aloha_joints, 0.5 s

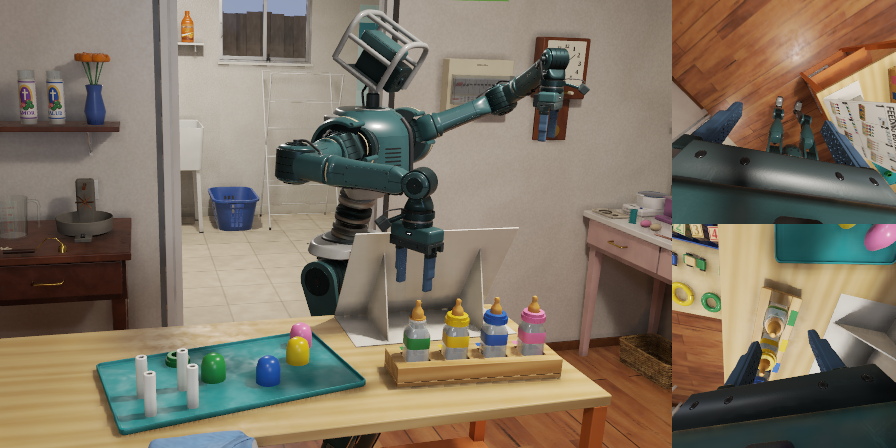R joints 117 84 -119 87 -87 88 114, 401 -540 211, 0 0 -100, -93 36 0, 65. L joints 115 30 -82 73 -73 115 -131, 494 176 458, 0 0 -100, 0 -100 0, 110. Torso joints 487. Base. Camera 916 -1865 689, -46 86 -25, 88 48 3
[2.010, 0.519, -1.436, 1.275, -1.281, 2.008, -2.292, 1.00, 2.040, 1.462, -2.070, 1.526, -1.521, 1.537, 1.992, 0.59, 0.487, 0.000, 0.000, 0.000]

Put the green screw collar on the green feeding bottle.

[2.008, 0.520, -1.437, 1.279, -1.283, 2.006, -2.291, 1.00, 2.052, 1.905, -1.953, 1.653, -1.719, 1.655, 1.160, 0.59, 0.488, 0.000, 0.000, 0.000]
